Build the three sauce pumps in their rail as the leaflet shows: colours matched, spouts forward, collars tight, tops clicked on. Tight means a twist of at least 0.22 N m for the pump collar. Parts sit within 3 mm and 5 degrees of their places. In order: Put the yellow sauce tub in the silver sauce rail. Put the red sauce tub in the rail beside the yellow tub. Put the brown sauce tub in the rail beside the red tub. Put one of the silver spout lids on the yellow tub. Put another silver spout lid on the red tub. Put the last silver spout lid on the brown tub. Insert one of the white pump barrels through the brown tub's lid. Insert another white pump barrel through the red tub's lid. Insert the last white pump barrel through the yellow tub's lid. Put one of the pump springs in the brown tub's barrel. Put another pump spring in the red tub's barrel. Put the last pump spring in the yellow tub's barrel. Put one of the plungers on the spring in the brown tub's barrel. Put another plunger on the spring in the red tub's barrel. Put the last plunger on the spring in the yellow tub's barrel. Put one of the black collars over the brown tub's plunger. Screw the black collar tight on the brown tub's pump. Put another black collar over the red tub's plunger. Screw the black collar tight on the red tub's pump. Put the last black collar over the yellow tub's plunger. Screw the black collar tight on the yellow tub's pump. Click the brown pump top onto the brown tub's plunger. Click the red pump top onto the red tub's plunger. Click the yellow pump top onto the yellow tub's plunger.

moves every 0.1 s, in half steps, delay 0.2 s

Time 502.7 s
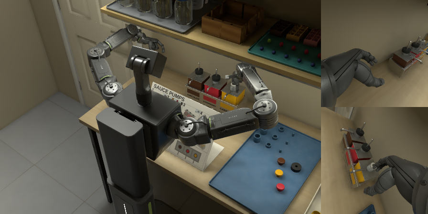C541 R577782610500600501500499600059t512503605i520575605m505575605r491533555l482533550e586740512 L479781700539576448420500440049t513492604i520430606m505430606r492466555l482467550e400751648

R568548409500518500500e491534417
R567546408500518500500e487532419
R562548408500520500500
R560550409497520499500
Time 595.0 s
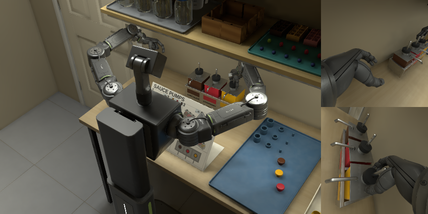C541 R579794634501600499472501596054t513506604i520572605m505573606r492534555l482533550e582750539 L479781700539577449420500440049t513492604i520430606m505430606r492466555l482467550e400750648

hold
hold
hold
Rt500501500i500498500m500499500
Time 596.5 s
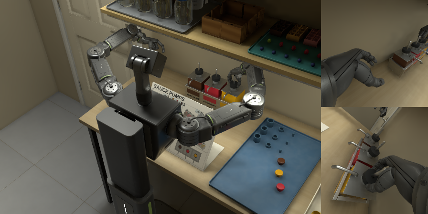C541 R579794635500600501445500583042t513513605i520568605m505567605r492534555l482533550e580754543 L479781700539576449420500440049t513492604i520430606m505430606r492466555l482467550e400750648

R498500497500528500500r500500498l500500498e506488490
R498500497500540500500r500500498e508482482
R498500497500546500500r500500498l500500498
R499500498500548500500
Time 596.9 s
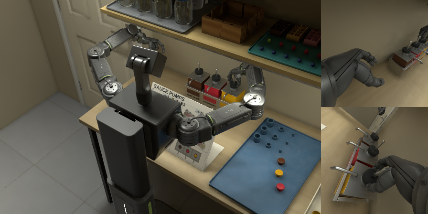C541 R579794635500600500450500586040t512514604i520567605m505566605r492534552l483533547e581753542 L479781700539576448420500440049t513492604i520430606m505430606r492466555l482467550e400751648

R499500498500550500500t504515498r500500498l500501498
R499500498501550502500
R499500498501550502500
R499500498501542502500t508515497r500501498l500501499
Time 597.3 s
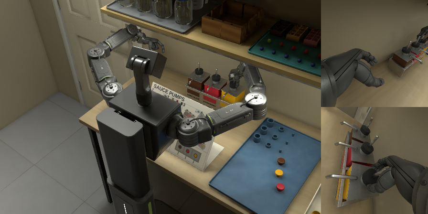C541 R579794635500600500475500597039t510514604i521566605m506565605r492534550l482533545e582749538 L479781700539577449420500440049t513492604i520430606m505430606r492466555l482467550e400751648

R499498498500498500500
Rt511515498i498495500l500501499
hold
Rm499494499r499501499
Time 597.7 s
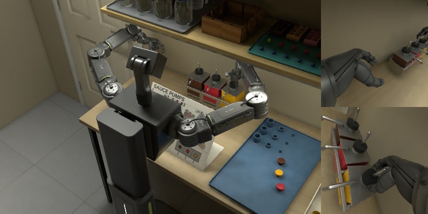C541 R579794635500600500496500600038t508514604i521565605m506564605r492535548l482535543e582747537 L479781700539577449420500440049t513492604i520430606m505430606r492466555l482467550e400751648

hold
R496500498t508517497i499494499
Rt509526493i498489498m500489497
Rt509530491i498486498m500487496
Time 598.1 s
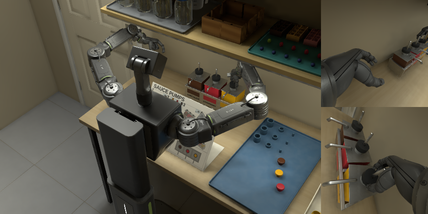C541 R579794635500600500488500599038t511514604i520566605m505564605r491536547l482535543e582748537 L479781700539577449420500440049t513492604i520430606m505430606r492466555l482467550e400751648

R496500498500504500500t510532490i498484497m500485495
R496500498500508500500
R495500499500512500500
R495500499500514500500
R495500499500514500500
R497500499500514500500
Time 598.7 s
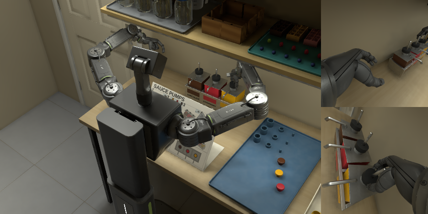C541 R579794635500600500491500600037t511515604i520565605m505563605r491536547l482535543e583748537 L479781700539577449420500440049t513492604i520430606m505430606r492466555l482467550e400751648

R497500499500512500500
R497500499500510500500t513532490r500501500
R499498498500500500500
hold
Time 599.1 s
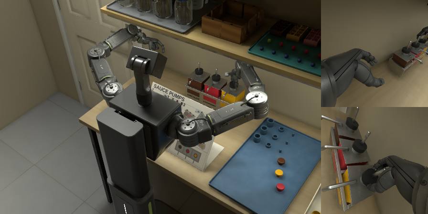C541 R579794635500600500499500600037t509515604i520565605m505563605r491536547l482535543e582747537 L479781700539577449420500440049t513492604i520430606m505430606r492466555l482467550e400751648

hold
hold
hold
R496500498500496500500t513532489
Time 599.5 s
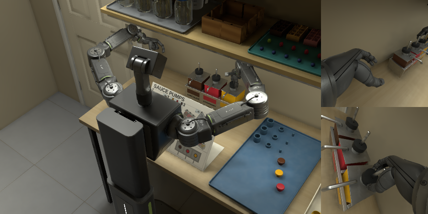C541 R579794635500600500498500600037t510515604i520565605m505563605r491536547l482535543e582747537 L479781700539577449420500440049t513492604i520430606m505430606r492466555l482467550e400751648

R496500498500490500500t514528492i497487498m499488497
R497500499500488500500t513524493i497489498m499490497
R497500499500486500500t511521495i498490498m499491498
R497500499500486500500t510519495i498491498m500492498
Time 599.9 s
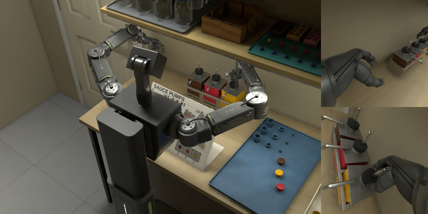C541 R579794635500600500494500600037t512515604i520565605m505563605r491536547l482535543e583747537 L479781700539577449420500440049t513492604i520430606m505430606r492466555l482467550e400751648

R497500499500486500500t509518496m500493498
R499500498500486500500t508517497i499492499m500494499
R496500498500486500500t506516497m500495499
R496500498500484500500
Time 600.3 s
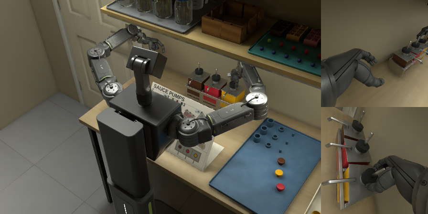C541 R579794635500600500486500599038t514514604i519566605m504563605r491536547l482535543e582749537 L479781700539577449420500440049t513492604i520430606m505430606r492466555l482467550e400751648

R496500498501484502500t504515497i499492499
R496500498501484502500
R496500498500484500500t502515498
hold
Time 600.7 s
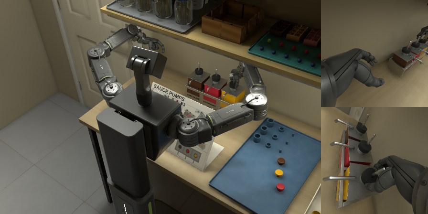C541 R579794635500600500478500597038t516514604i519566605m504563605r491536547l482535543e582750538 L479781700539577449420500440049t513492604i520430606m505430606r492466555l482467550e400751648

R496500498500494500500
Rt500514497i500492499m501496499
hold
Rt498514497
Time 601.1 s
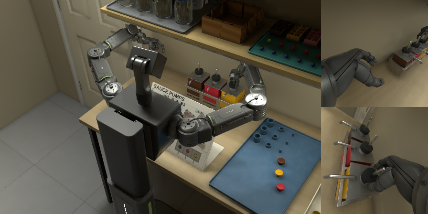C541 R579794635500600500472500596038t516514605i518566605m504562605r491536547l482535543e582751539 L479781700539577449420500440049t513492604i520430606m505430606r492466555l482467550e400751648

hold
R501500497500498500500
R503498498500496500500
R503498498500494500500
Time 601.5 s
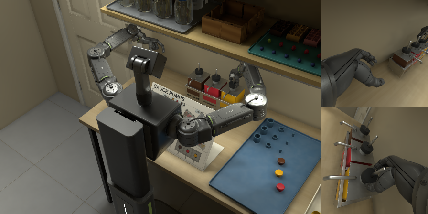C541 R579794635500600500472500596038t515514604i519567605m504563605r491536547l482535543e582751539 L479781700539577449420500440049t513492604i520430606m505430606r492466555l482467550e400751648

Rt498514498i500492499
hold
hold
Rt497514498
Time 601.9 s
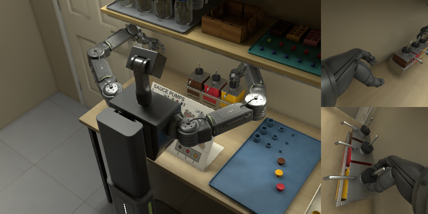C541 R579794635500600500470500595038t515514604i519567605m504563605r491536547l482535543e582751539 L479781700539576449420500440049t513492604i520430606m505430606r492466555l482467550e400751648

hold
Rt497510498i500494499m501497499
Rt500503500i500498500m500499500
Rt501499500i500501500m499500500
Rt501499500i500501500m500501500
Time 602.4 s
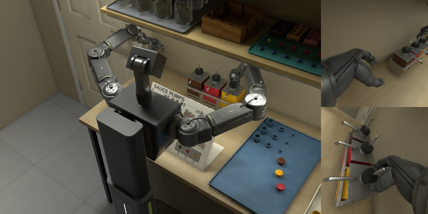C541 R579794635500600500470500595040t514513605i520567605m504564606r491536547l482535543e582751539 L479781700539576449420500440049t513492604i520430606m505430606r492466555l482467550e400751648

Rt501498500i500502500m500502500
Rt500498500i500502500m500503500
Rt500495500i500505500m500506500r500499501l500499501
Rt499496500i500503500r500500503l500500502
Ri500501500m501504500r500499504l500499503
Rt498499500i500499500l501498503
Rr500497504l501498504
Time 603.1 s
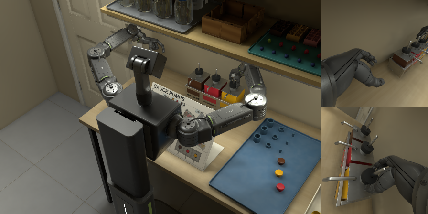C541 R579794635500600500469500595050t514508605i520572605m504569606r491536548l482535544e582751539 L479781700539577449420500440049t513492604i520430606m505430606r492466555l482467550e400751648

Rt499500500i500499500r500499504
Rr500499503l500500502
Rl500500501
Rr500500501l500500501
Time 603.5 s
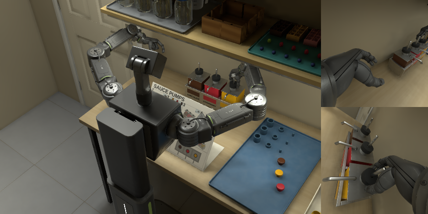C541 R579794635500600500469500595051t513507605i520571605m505571606r491534553l482533548e582751539 L479781700539577449420500440049t513492604i520430606m505430606r492466555l482467550e400751648

Rl500500501
hold
R498488497500502500500
R498470497500506500500
R499446494502512499500e498468497
R500424488502518499500e498456489
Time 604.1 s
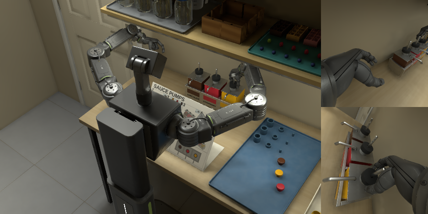C541 R579793635500600500470500595051t513508605i520571605m505571606r491534555l482533550e582751539 L479781700539577449420500440049t513492604i520430606m505430606r492466555l482467550e400751648

R514418473500524500500e502454476
R533430453500526500500e508464458
R549456434501526502500e515480438
R555486417501524502500e518496424
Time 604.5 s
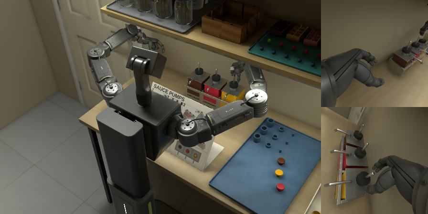C541 R580781633501600500480500598051t513508605i520571605m505571606r491534555l482533550e582745537 L479781700539576448420500440049t513492604i520430606m505430606r492466555l482467550e400751648

R555510408500522500500e519508414
R549530402500520500500e516516409
R544538400498518501500
R541542400498518501500
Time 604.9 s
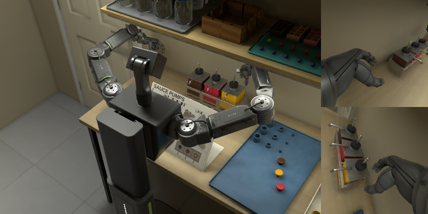C541 R589779620500600501495499600051t513508605i520571605m505571606r491534555l482533550e585743524 L479781700539576448420500440049t513492604i520430606m505430606r492466555l482467550e400751648

R541540400498518501500
R543542399500518500500
R544544400500520500500
R544544400500520500500
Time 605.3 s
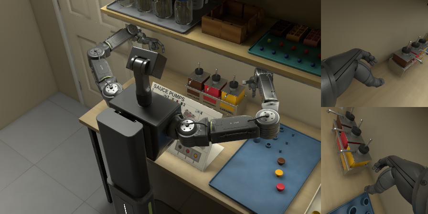C541 R597786603500600501505499600051t513508605i520571605m505571606r491534555l482533550e587747508 L479781700539576448420500440049t513492604i520430606m505430606r492466555l482467550e400751648

R541544400498518501500
R539542401498518501500
R538544399498518501500
R535546398500518500500
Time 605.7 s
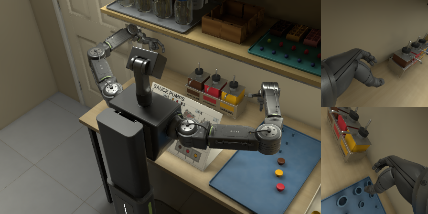C541 R604794586500600501516499599051t513508605i520571605m505571606r491534555l482533550e585752492 L479781700539577448420500440049t513492604i520430606m505430606r492466555l482467550e400751648

R534548396500516500500
R532546396500516500500
R531546394498516501500
R529548395498516501500
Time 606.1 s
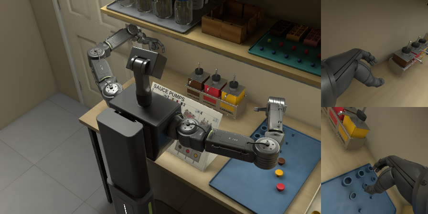C541 R610802570500600501526499596051t513508605i520571605m505571606r491534555l482533550e580756478 L479781700539577449420500440049t513492604i520430606m505430606r492466555l482467550e400751648

R527550396498516501500
R528550398500516500500
R529548399499516498500
R531550403499516498500
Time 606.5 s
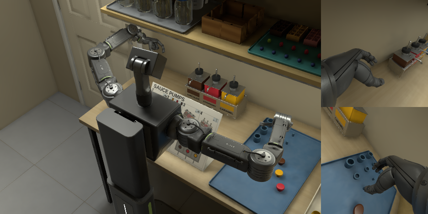C541 R615810552500600501535499594051t513508605i520571605m505571606r491534555l482533550e573758466 L479781700539577449420500440049t513492604i520430606m505430606r492466555l482467550e400751649

R529554418499512498500
R519562442500508500500
R511562468
R503556485
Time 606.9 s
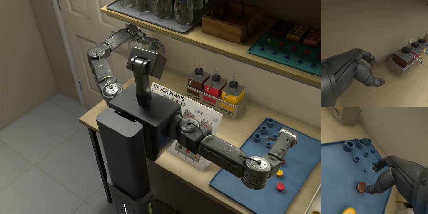C541 R621819537500600501543499590051t513508605i520571605m505571606r491534555l482533550e567759459 L479781700539577449420500440049t513492604i520430606m505430606r492466555l482467550e400751649

R499540494
hold
hold
hold
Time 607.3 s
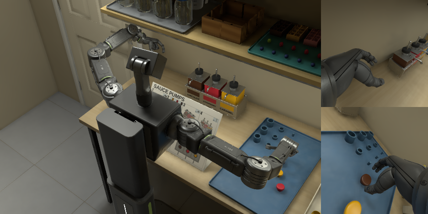C541 R622828534500600501544499590051t513508605i520571605m505571606r491534555l482533550e567759459 L479781700539577449420500440049t513492604i520430606m505430606r492466555l482467550e400751649

hold
hold
hold
R497498502
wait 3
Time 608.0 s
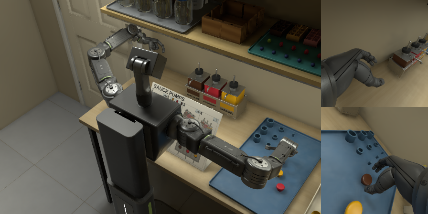C541 R621828534500600501544499590051t513508605i520571605m505571606r491534555l482533550e567759459 L479781700539577449420500440049t513492604i520430606m505430606r492466555l482467550e400751649

hold
R499508498
R499516498
R500526496
R500530496500502500500
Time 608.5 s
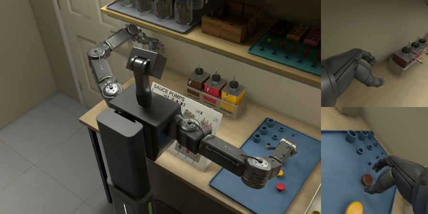C541 R621829535500600501544499590051t513508605i520571605m505571606r491534555l482533550e567759460 L479781700539577449420500440049t513492604i520430606m505430606r492466555l482467550e400751649

R498528497
R496520498
R497512499
hold
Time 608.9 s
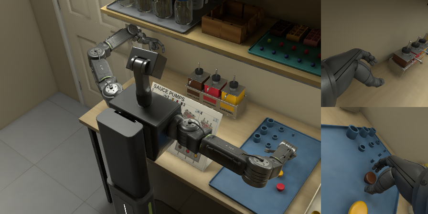C541 R621834534500600501545500590051t513508605i520571605m505571606r491534555l482533550e568759461 L479781700539577449420500440049t513492604i520430606m505430606r492466555l482467550e400751649

hold
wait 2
Rt500504500i500495500m500495500
hold
Rt500504500i500495500m500494500
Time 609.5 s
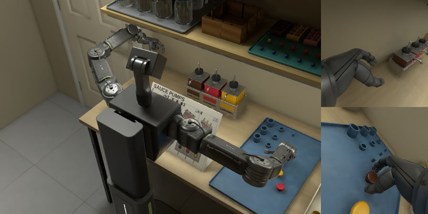C541 R621835534500600501545499589051t513508605i520571605m505571606r491534555l482533550e569759461 L479781700539577449420500440049t513492604i520430606m505430606r492466555l482467550e400751649

Rt500504500i500495500m500494500
Rt500504500i500495500m500494500
Rt500504500i500495500m500494500
Rt500504500i500495500m500494500
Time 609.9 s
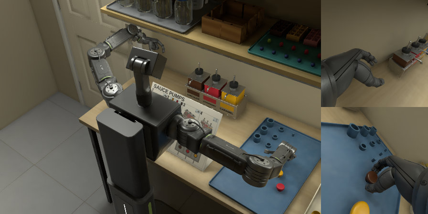C541 R621835534500600501545499589040t513512605i520565605m505564606r491534555l482533550e569759461 L479781700539577449420500440049t513492604i520430606m505430606r492466555l482467550e400751649

Rt500505500i500495500m500494500
Rt500500499i500495500m500499499
Rt500504499i500499500m500497499
Rt500512498i499497499m500494498r500500499l500500499
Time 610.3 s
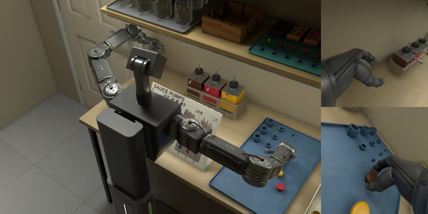C541 R621835534500600501545499589031t513515605i520559605m505558606r491534555l482533550e569759461 L479781700539577449420500440049t513492604i520430606m505430606r492466555l482467550e400751649

Rt501519496i499494498m500492497r500500497l501500498
Rm500492497
Ri499492498m500491497l501500498
Rr500500498l501500498
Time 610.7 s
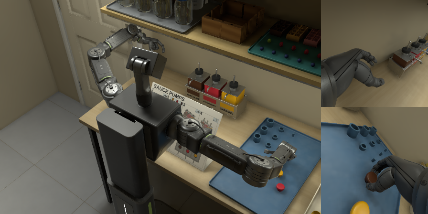C541 R621835534500600501545499589029t513516604i520558605m505558606r491534554l482533549e569759461 L479781700539577449420500440049t513492604i520430606m505430606r492466555l482467550e400751649

Rt501517496m500490497r500500498
Rt501518496r500500498l500500498
Rr500500498l500500498
R497496499t502519496i499491498m499490496r500500498
R497480499r500501498l500501498
R498458501500498500500r500501498
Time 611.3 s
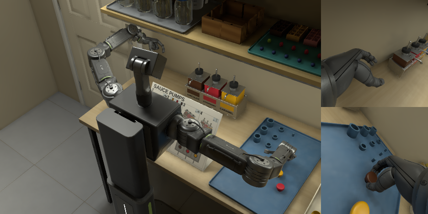C541 R621835534500600501545499589029t513517604i520558605m506557606r492534550l483533545e569759461 L479781700539577449420500440049t513492604i520430606m505430606r492466555l482467550e400751649

R493432511500496500500
R485418525500494500500
R472416547500492500500
R462424566500492500500
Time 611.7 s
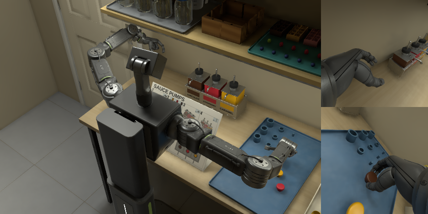C541 R621828535500600500543500590028t513517605i520558605m505557605r492534548l482534543e568759460 L479781700539577449420500440049t513492604i520430606m505430606r492466555l482467550e400751649

R455432577498490501500
R451436582500490500500
R446438582500490500500
R442438583500490500500
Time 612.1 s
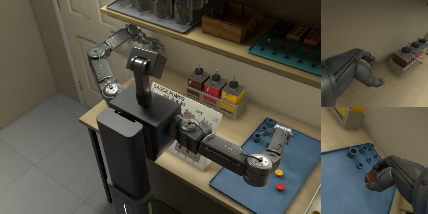C541 R615815546500600500539500592028t513517605i520558605m505557605r492534548l482534543e569758461 L479781700539577449420500440049t513492604i520430606m505430606r492466555l482467550e400751649

R442438583500490500500
R446438582500490500500
R449440583500490500500
R450442585501490502500
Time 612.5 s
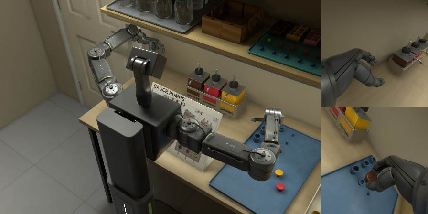C541 R605805561500600500534500594028t513517605i520558605m505557605r492534548l482534543e573757467 L479781700539577449420500440049t513492604i520430606m505430606r492466555l482467550e400751649

R447448587501490502500e537484571 Le502500499
R443452589502492499500e536480577
R439458589502492499500t500519496r500501499l500501500e532478583
R437464590502492499500e530482587
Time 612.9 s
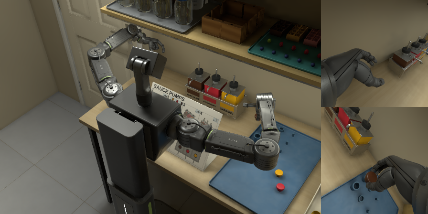C541 R597795575500600500528501596028t513517605i520558605m505557605r492534548l482534543e579756477 L479781700539577449420500440049t513492604i520430606m505430606r492466555l482467550e400751649

R434466590500490500500e526480592
R434464590500490500500
R433462588501492502500
R434460590503492501500
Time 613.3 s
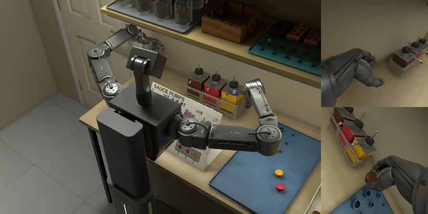C541 R586789591500600499523500597028t513517605i520558605m505557605r492535547l482535543e585753491 L479781700539577449420500440049t513492604i520430606m505430606r492466555l482467550e400751648

R436462588503492501500
R434464590502490499500
R435466587502492499500e492472602
R435468587500492500500e487472600
